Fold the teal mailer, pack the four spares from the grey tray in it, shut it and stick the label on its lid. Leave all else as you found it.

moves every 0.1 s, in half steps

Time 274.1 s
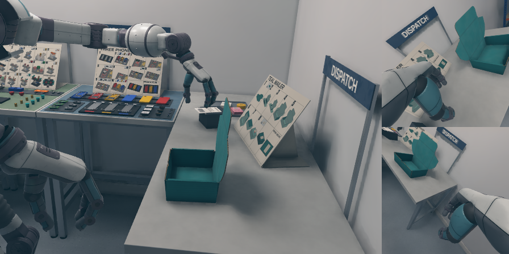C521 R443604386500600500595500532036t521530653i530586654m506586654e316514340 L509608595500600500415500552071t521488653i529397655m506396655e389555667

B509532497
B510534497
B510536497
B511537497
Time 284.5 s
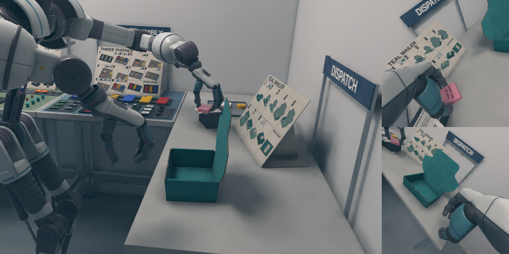C521 R459604453500600500596500527036t521530653i530586654m506586654e331514412 L518620617500600500409500541046t522477653i530410654m506410654e430565726

L445502408498516501500e530510473
L447500409498516501500e533514468
L447500409498516501500e533518465
L447496406500516500500e537516460
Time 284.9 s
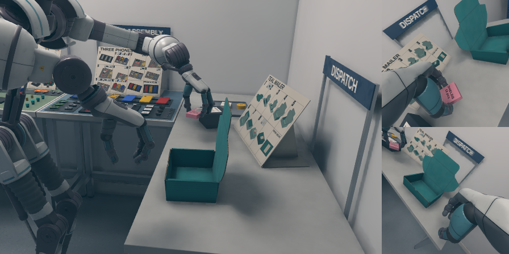C521 R459604453500600500596500527036t521530653i530586654m506586654e331514412 L507620598500600500414500551046t522477653i530410654m506410654e437568719

L446496405500516500500e539516453
L446498405498518501500e539518450
L445500408498518501500e540520447
L453500407500520500500e543518442
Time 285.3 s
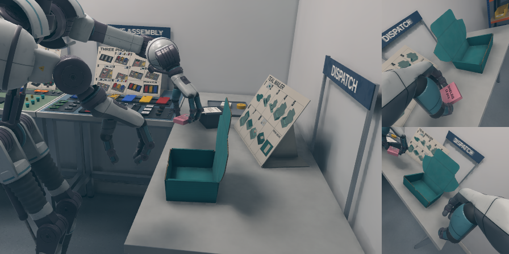C521 R459604453500600500596500527036t521530653i530586654m506586654e331514412 L495620578500600500422500562046t522477653i530410654m506410654e445572708

L459498402500526500500e548514432
L469500399498532501500e547510428
L483500403498534501500e546504429
L498496412500536500500e541496433
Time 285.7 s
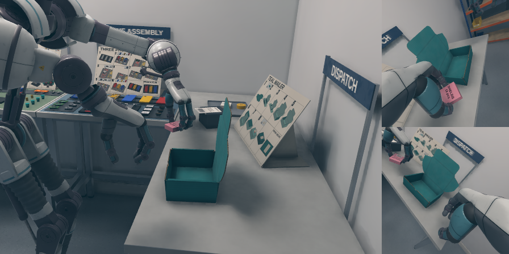C521 R459604453500600500596500527036t521530653i530586654m506586654e331514412 L489620559500600500436500577046t522477653i530410654m506410654e455574693

L505500421500538500500e536494437
L511500424498538501500e533492439
L513500425498536501500e533492437
L517500419497536500500e534492428
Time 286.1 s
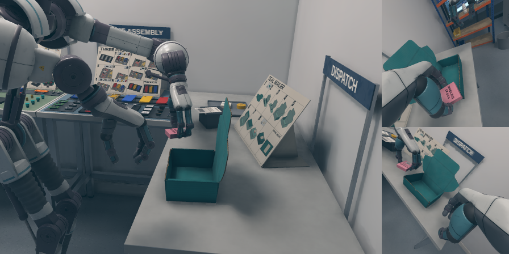C521 R459604453500600500596500527036t521530653i530586654m506586654e331514412 L491620540500600501463499593046t522477653i530410654m506410654e463572679

L518500411497536500500
L523500404498532501500
L527498400500528500500
L533498398499524498500
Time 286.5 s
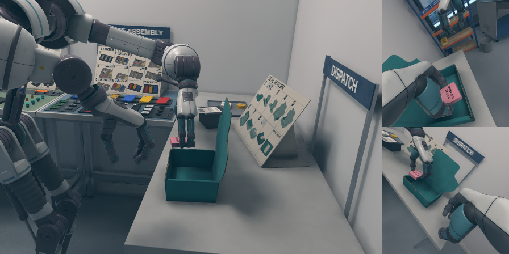C521 R459604453500600500596500527036t521530653i530586654m506586654e331514412 L496620519499600501485499599046t522477653i530410654m506410654e470571658

L539496399499522498500
L538508407499520498500e512496395
L531526424499520498500e504504409
L520530448499516498500
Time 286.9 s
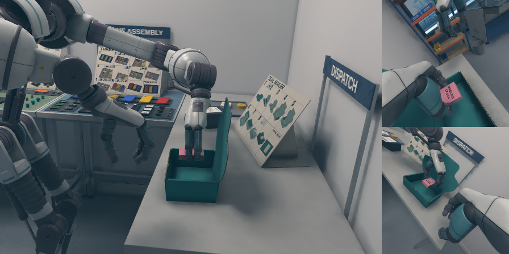C521 R459604453500600500596500527036t521530653i530586654m506586654e331514412 L503623500499600500501500600046t522477653i530410654m506410654e473571636

L508518478
hold
hold
hold
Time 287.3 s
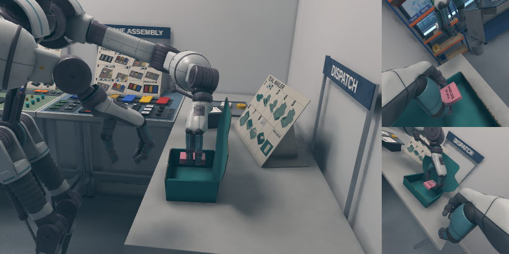C521 R459604453500600500596500527036t521530653i530586654m506586654e331514412 L504624499500600500503500600046t522477653i530410654m506410654e472572632

hold
L503532497
L505564496
L502582499
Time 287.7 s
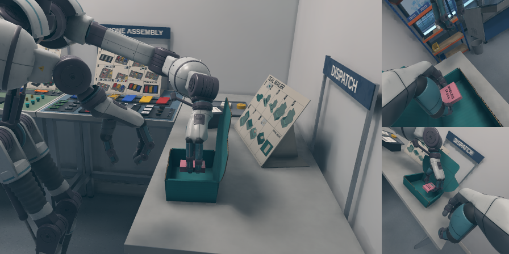C521 R459605453500600500596500527036t521530653i530586654m506586654e331514412 L504631499500600500503500600046t522477653i530410654m506410654e471576631

L501574502e488532494
L500560500e491524495
L502544499e492518494
L500536497
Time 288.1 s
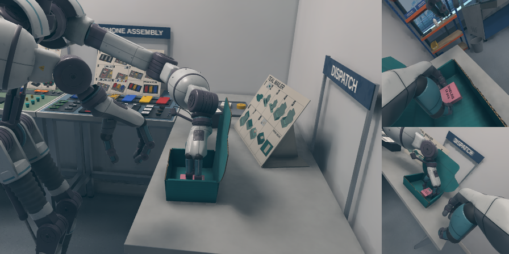C521 R459604453500600500596500527036t521530653i530586654m506586654e331514412 L505645499500600500503500600046t522477653i530410654m506410654e469582630

L500526497
L499514498
L500504500
hold
hold
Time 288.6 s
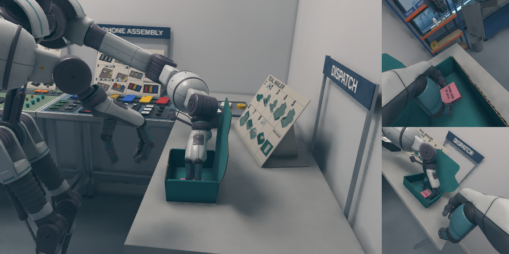C521 R459604453500600500596500527036t521530653i530586654m506586654e331514412 L504648498500600500503500600046t522477653i530410654m506410654e468584629

Lt502484497i499511498m500505499
Lt501494500i500504500m500502500
Lt500501500i500499500m500499500
hold
Li500499500m500499500
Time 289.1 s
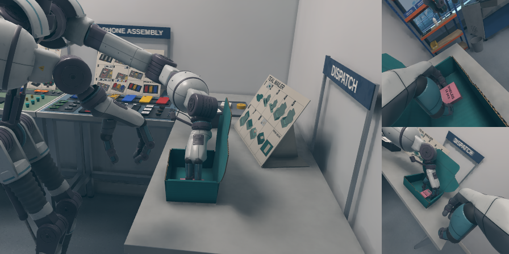C521 R459604453500600500596500527036t521530653i530586654m506586654e331514412 L504648498500600500503500600050t522479653i530409655m506409654e468584629

Lt500500499m500499500
Lt500502500i500497500m500497500
Lt500504500i500496500m500495500
Lm500495499
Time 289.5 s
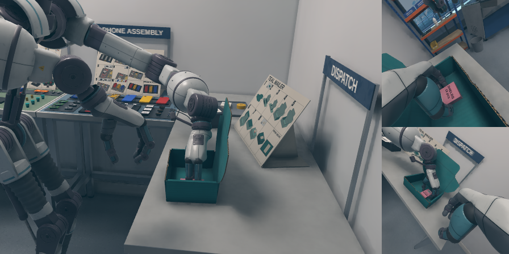C521 R459604453500600500596500527036t521530653i530586654m506586654e331514412 L504648498500600500503500600055t522481653i530406655m506406654e468584629

Lt500501500
L500496500m500499500
L502482499
L503462497m500501501
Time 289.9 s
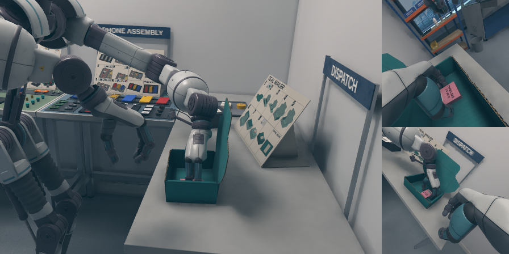C521 R459604453500600500596500527036t521530653i530586654m506586654e331514412 L505646498500600500502500600058t522482653i530404655m506403654e468583629

L502440499i500499500m500501500
L500424500500498500500e518460509
L498406507500496500500e520448518
L492398519500494500500m500499500e520448530
